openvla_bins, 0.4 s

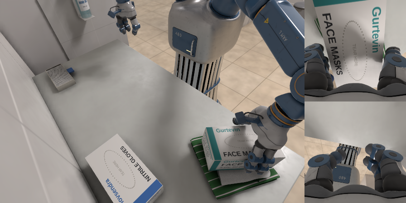R -105 -337 760, 13 68 72, -73 -42 53, 35, tips 0 -30 116, 15 28 118, -15 28 117. L 261 110 452, -20 64 74, 3 -75 66, 115, tips 0 72 116, 15 -70 117, -15 -71 117. Camera 537, -8 -65 -75

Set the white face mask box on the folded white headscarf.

128 128 128 128 128 128 80 128 128 128 128 128 128 128 128 128 131 95 107 128 130 131 255 128 128 128 128 128 128 128 128 128
